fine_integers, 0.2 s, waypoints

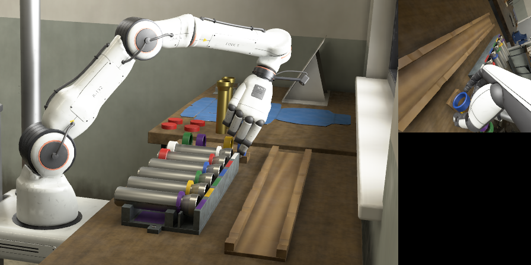R 489 356 40, -34 26 -90, 1 -96 -28, 43, tips 21 22 176, 21 111 178, 9 62 105, -14 57 94, -30 56 84. Camera 750 -1450 495, -20 95 -23, 97 22 5
48851,35577,3998,-28219,-856,4946,4292,2118,2226,17638,2122,11101,17812,897,6197,10550,-1422,5696,9362,-3035,5555,8446

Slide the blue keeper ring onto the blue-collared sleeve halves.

48728,35461,4148,-28219,-855,4938,3502,2118,2826,17638,2122,10601,17812,897,6197,10560,-1424,5704,9312,-2974,5562,8406
